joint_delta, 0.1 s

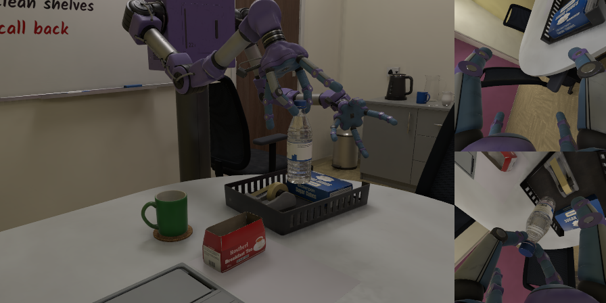R joints 49 -5 72 34 -114 -54, 827 -212 298, 48 2 -88, -5 100 -1, 20, tips 0 -20 178, 115 0 177, -1 19 178, -124 0 174. L joints 3 23 92 88 -44 30, 708 276 153, 81 -50 -29, -57 -78 -24, 195, tips 0 110 179, 110 0 179, 0 -110 179, -110 0 179. Camera 1499 -977 456, -76 60 -26, 62 78 -2

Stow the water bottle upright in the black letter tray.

R507483474473534476486t500523485i501500500m499468477r495500497 L500501500503499499500
